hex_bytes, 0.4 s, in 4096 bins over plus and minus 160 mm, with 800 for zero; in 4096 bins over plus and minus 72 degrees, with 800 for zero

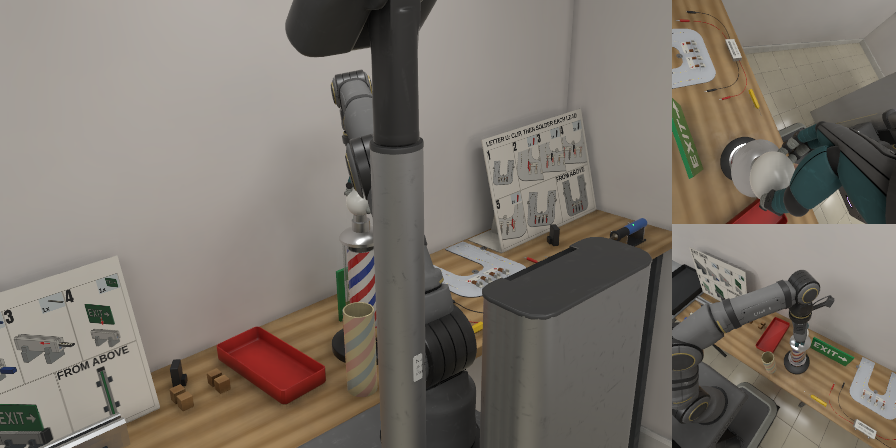R 22 498 1303, -41 87 26, 75 48 -44, 42, tips 9 11 104, 18 65 105, 3 64 105. Base. Camera 831, -2 39 92, 100 6 0

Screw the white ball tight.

7FF7F77F77FB7EE7C6ABA8157FE801800800800800800800800800800
